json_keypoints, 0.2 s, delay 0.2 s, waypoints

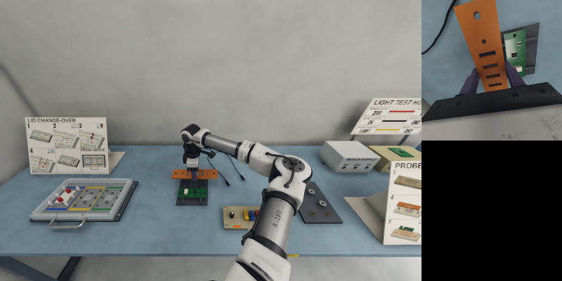R 754 88 72, 0 -1 -100, -100 -3 0, 56. Base. Camera 259 2 608, 82 2 -57, 2 -100 0
{"arm": {"points": [753.7, 88.3, 191.9, 791.7, 88.7, 72.0, 716.2, 86.6, 71.9]}, "base": [0.0, 0.0, 0.000]}

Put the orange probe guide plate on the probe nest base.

{"arm": {"points": [677.1, -36.2, 199.0, 710.3, -35.7, 79.0, 643.4, -37.0, 79.1]}, "base": [0.6, -0.5, 0.000]}
